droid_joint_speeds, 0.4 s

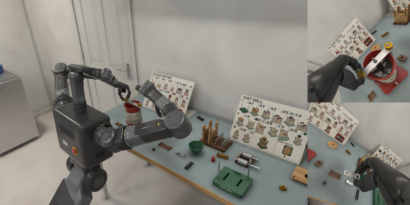R joints 131 58 -96 130 -95 87 -106, 394 -199 282, 0 0 -100, 100 -4 0, 15, tips 15 33 124, 24 63 125, 6 62 125, -10 43 56, -22 42 51. L joints 140 56 -121 124 83 -61 58, 446 197 243, 2 -1 -100, -98 19 -2, 18, tips 17 -30 124, 24 -63 125, 6 -63 125, -10 -43 56, -22 -42 51. Torso joints 261. Base. Camera -492 -1056 991, 62 64 -46, 70 -71 -6

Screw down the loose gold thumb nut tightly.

[0.00, 0.00, 0.00, 0.00, 0.00, 0.00, 0.00, 1.00, 0.003, -0.002, 0.000, 0.000, 0.000, 0.000, 0.000, 0.000, 0.000, 0.000, 0.000, 0.000, 0.000, 0.000, 0.000, 0.00, 0.00, 0.00, 0.00, 0.00, 0.01, -0.03, 0.97, -0.002, 0.000, 0.000, 0.000, 0.000, 0.000, 0.000, 0.000, 0.000, 0.000, 0.000, 0.000, 0.000, 0.000, 0.000, 0.000, 0.000, 0.000, 0.000]
